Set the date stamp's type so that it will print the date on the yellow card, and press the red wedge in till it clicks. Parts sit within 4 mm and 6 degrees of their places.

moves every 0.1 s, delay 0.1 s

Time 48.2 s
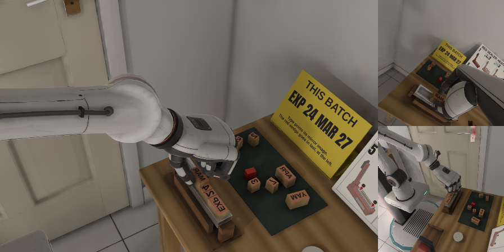C545 R510670386500600500587500548006t522547677i523586678m510564589r486561580l469559572e402573310

R500503500
R500503499
R500503499
R500502499
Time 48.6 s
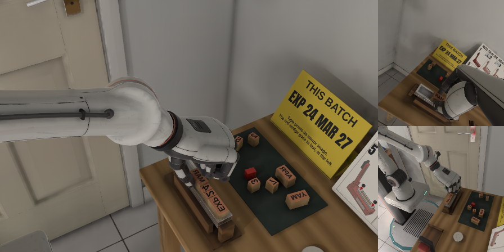C545 R509672386500600500587500548006t522547677i523586678m510564589r486561580l469559572e402573311

R500502500
hold
R500501499
hold
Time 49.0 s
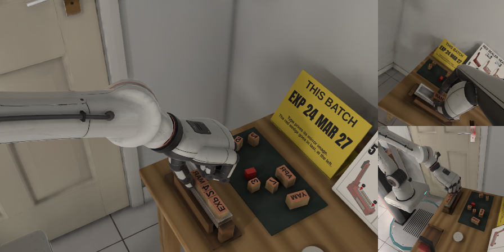C545 R509672386500600500588500548006t522547677i523585678m510564589r486561580l469559572e403573311

hold
Rt501507498i501493498
Rt500502499i500498499
Rt500499500i500501500
Rt500499500i500501500
Rt500498500i500502500
Rt500498500i499502500
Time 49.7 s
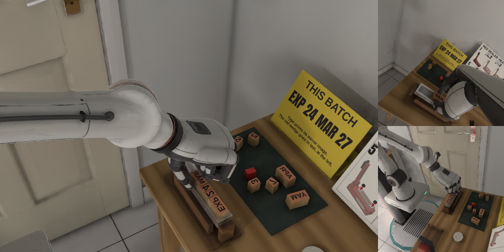C545 R509672386500600500587500548009t522546677i523587678m510564589r486561580l469559572e402573311

Rt500494500i499506500m500499502r500499502l500499502
Rt500494500i499507500m499501505r500500505l500500504
Rt500496500i499506500m499499507r500498505l500499505
Rt499499500i499501500m499498511r500497509l502497508
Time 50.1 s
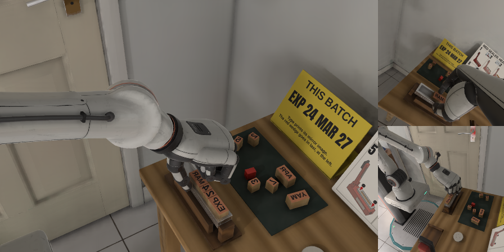C545 R509673386500600500587500548016t522540677i522592678m509564591r486560582l468559574e403573311

hold
Rm500501505r499501505l501499503
Rt500501500i500498500m500500503r500500503l500500503
Rm500500503r500500503
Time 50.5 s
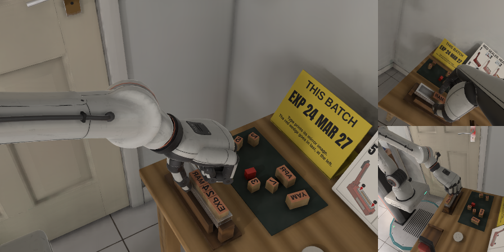C545 R509673386500600500588500548018t521539677i521594678m509562602r486558591l470556582e403573311

Rm500500503r500499502
Rm500500502r500499501
R500496499
R500492499
R500488500
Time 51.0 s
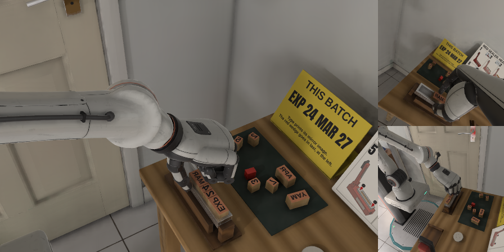C545 R509673386500600500587500548016t521540677i521594678m509562605r486557593l469556584e402573311

R500486500
R500487500
R500491500i500499500m499500501
R502494503500498500500
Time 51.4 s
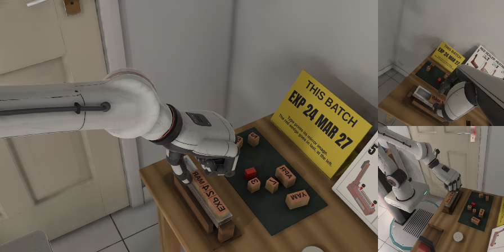C545 R509667386500600500588500548016t521540677i521593678m509562605r486557593l469556584e401574310

R505496506500495500500
R509497510500491500500
R512497514500489501500i501500500
R513497518500486501500
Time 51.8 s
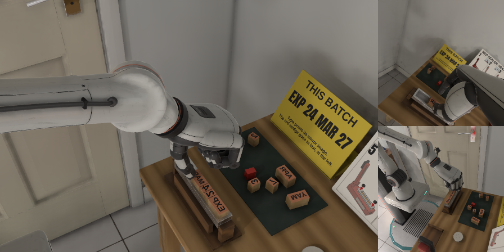C545 R511665388500600500585500553016t521540677i522593678m508561606r486557593l469556584e403573312

R515498520501483500500m499501500
R517499521501482499500
R518499522501482500500
R518499521502482500500m499500500
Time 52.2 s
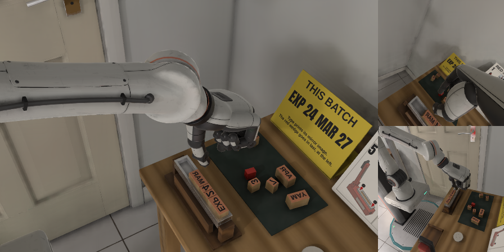C545 R518664397500600499568501574016t521540677i523593679m508562605r486557593l469556584e414571319

R518499519502482500500
R516499518501482500500m499500500
R513500516501482500500i501500500
R513502516501482500500
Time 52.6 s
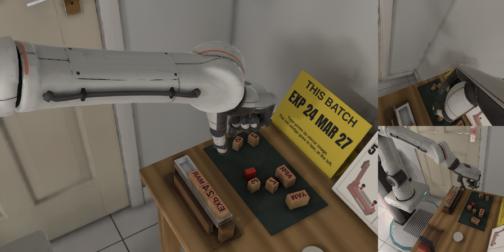C545 R524664405500600499548501588016t521540677i523593679m507562605r486557593l469556584e429571327

R514504516501482500500i501500500m499500500
R514507517501482500500i501500500
R513508516501483501500
R513509516501483501500i501500500
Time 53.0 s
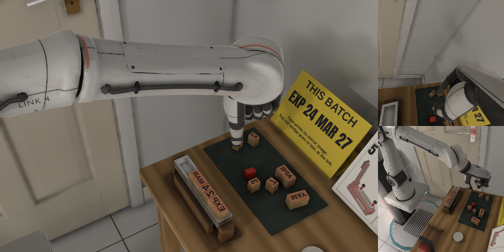C545 R531666413500600499518501598016t521540677i525593679m506562605r486557593l469556584e443575334

R513510516501482500500m499500500
R513509515501482500500
R512508514501482500500
R511507512501482500500
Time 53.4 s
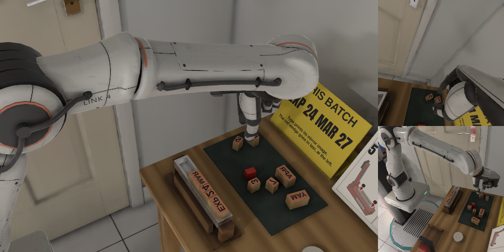C545 R537670420500600499491501600016t521540677i526593679m505562605r486557593l469556584e457582342

R508507510501483500500
R506507508500483501500i501500500m499500500
R504508506500482501500
R503508504500482500500
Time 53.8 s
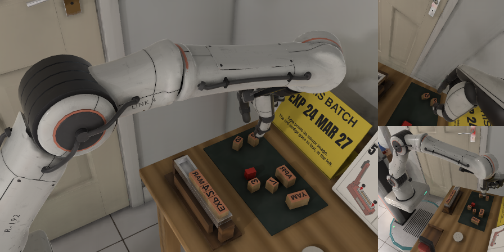C545 R541673425500600499463501593016t521540677i527593679m505562606r486557593l469556584e469591348

R502509502500483500500
R501509501500485501500m499500500
R501509501500487501500
R501506501500491500500
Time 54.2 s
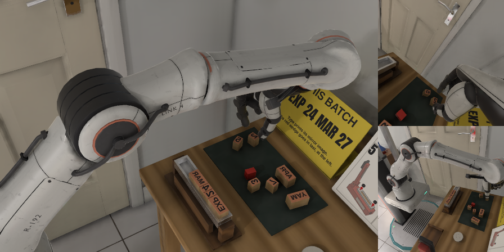C545 R542678426500600500441500580016t521540677i528593679m504562606r486557593l469556584e477600354

R500504500500494500500i500501500
R499501499499497500500m499500500
R499500499499499500500i501501500
Rm499500500
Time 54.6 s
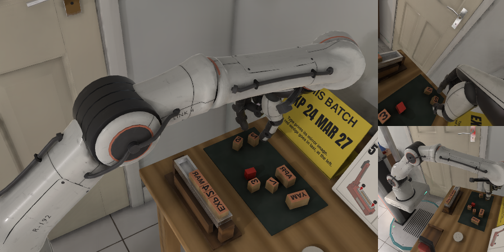C545 R543680426500600500433500574016t521540677i528593679m504562606r486557593l469556584e480604356

Rm499500500
Rm499500500
Rm499500500
Ri501500500m498500500
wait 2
R499500499t500501500i499499500
R499502498t500502500
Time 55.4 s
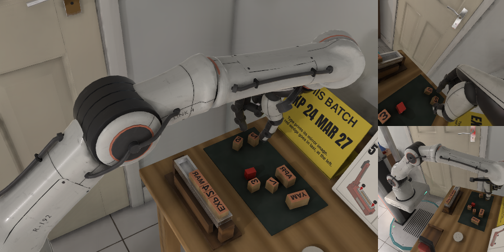C545 R543680426500600499433501574016t521540677i531593679m502562606r486557594l469556584e480604356

R499502498
R500501499m499500500
Ri499499499
hold
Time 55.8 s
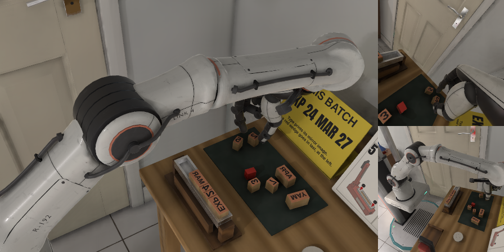C545 R543681426500600499433501574014t521542677i531592679m502562606r486557594l469556584e480604356

hold
Ri499502500
hold
Rt500491500i501508501m498500500
Rt500485500i501513501
Rt500483500i500515500
Rl501499500
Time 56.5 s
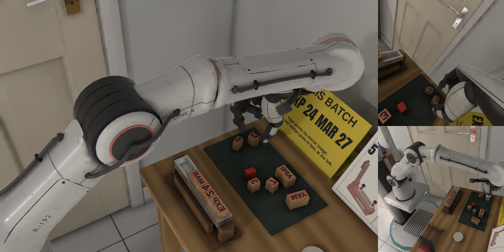C545 R543681426500600499433501574025t521534677i532599679m501562606r486557594l469556584e480604356

Rr499500500
Ri499502500
Rm499500500
Ri499500500
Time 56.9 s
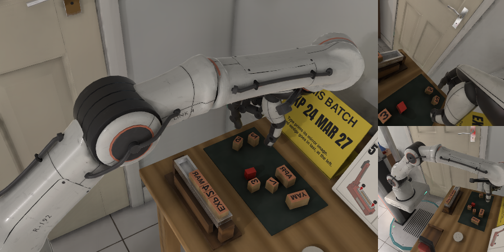C545 R543681426500600499433501574041t521523677i530610678m501562606r485557594l470555585e480604356

hold
Ri499500500
hold
Rt500495500i499505500m500501500
Rt500489500i498510500
Rt500484500i502515500
Rt500483500i502517500r499500500
Rt500482500i501516500
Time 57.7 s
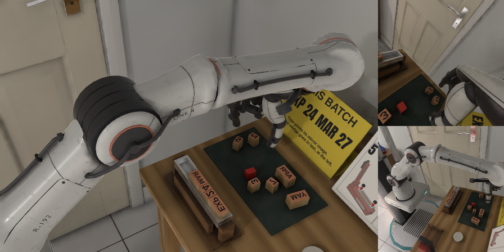C545 R543681426500600499433501574057t521513677i529620678m501562606r485557594l470555585e480604356

Rt500483500i495517500
Rt500484498i494516498m500499500
Rt500489498i494511498l501500500
Ri499505498
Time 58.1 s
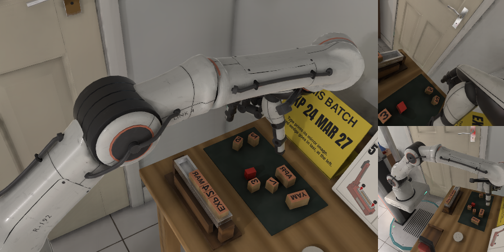C545 R543681426500600499433501574091t521490677i527644678m501562606r484557594l469555585e480604356

Ri498502499
hold
Ri498500500
hold
hold
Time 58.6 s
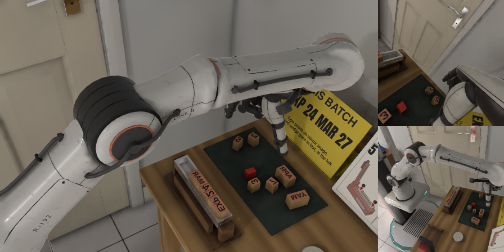C545 R543681426500600499433501574100t521484675i524649676m501562606r484557594l469555585e480604356

Ri499499500
hold
Ri499500500
Ri499500500
hold
Ri499499500
hold
Ri499500500
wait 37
Rm498500500r499500500
Ri502499501m498500505
Ri504500501m500505528
Ri506500501m501536560
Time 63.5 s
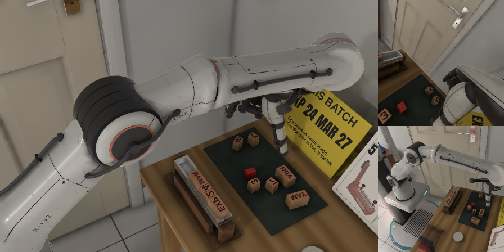C545 R543681426500600499433501574100t521484675i523649676m501561606r483557594l469555585e480604356

Rm503577564
Ri503494502m500576544
Ri504497501m496547511
Rm500523500
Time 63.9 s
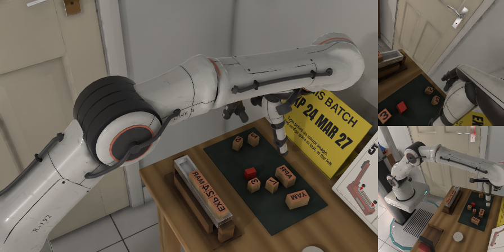C545 R543681426500600499433501574132t521484675i530649677m505626678r483557594l469555585e480604356

Rm501513500
Rm502508500
Ri499500500m502495500
Ri495500500m500465494
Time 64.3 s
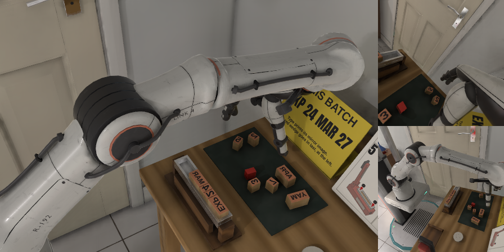C545 R543681426500600499433501574136t521484675i533648677m505649678r483557594l469555585e480604356

Ri491500500m500429469
Ri490500499m501426437
Rm504454443
hold
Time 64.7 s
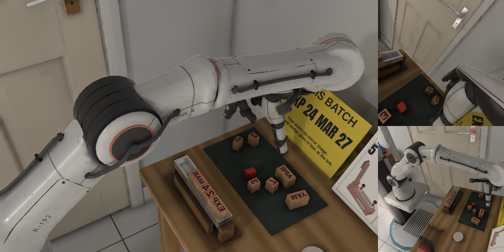C545 R543681426500600499433501574107t521484675i525647677m506576645r483557594l469555585e480604356

Rm500498492l501500500
Rm500499492
Rt500502501i499503499m500500493r501500500
Rt500503501m501500495r499500500
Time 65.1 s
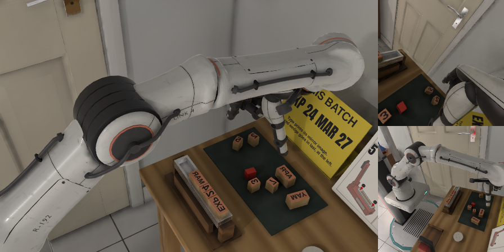C545 R543681426500600499433501574097t521484675i522643678m508562611r483557594l469555585e480604356

Rt500502501i499500500r501500500
R499500499i500499500
Rt500505501i500495501m500500498r501501498l501500499
Rt500503501i501500500m500500499r499500500l501500500
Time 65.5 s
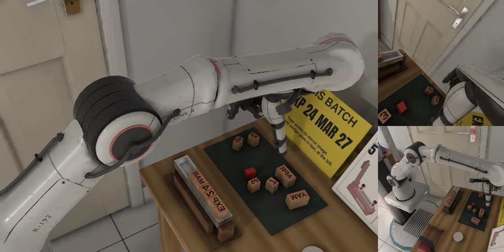C545 R543681426500600499433501574095t521487676i521644678m509562606r484557594l469555585e480604356

Rt500504501i500499500r500501500
Rt500503501i500498501r500500501l501500500
Rt500507501i500493501m500500498r500501497l501501498
Rt500501500i500499500m500500501r500499500l501500500
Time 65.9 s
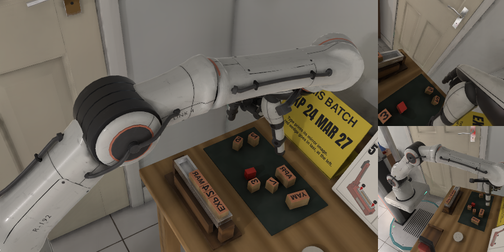C545 R542681426500600499433501574089t521491677i521641678m509562605r484557594l469555585e480604356

Ri500499500m500500501r500500499l501500500
Rt500502501i500501500m500500497r500500497l501500498
Rt500507502i500498500r500500496l501501496
Rm500500495r500500496l502501496
